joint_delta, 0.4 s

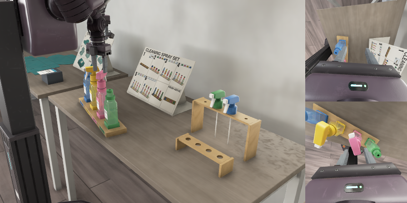R joints 116 -3 -117 118 -54 10 8, 293 42 267, 0 0 -100, 36 -93 0, 48. L joints 127 58 -132 101 -77 17 27, 476 348 344, 0 0 -100, 98 -18 0, 58. Torso joints 890. Base. Camera -350 -1149 679, 57 72 -40, 78 -63 0

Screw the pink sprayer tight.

R571463456507588532031500 L501500500500498501500500 T499 B500500500
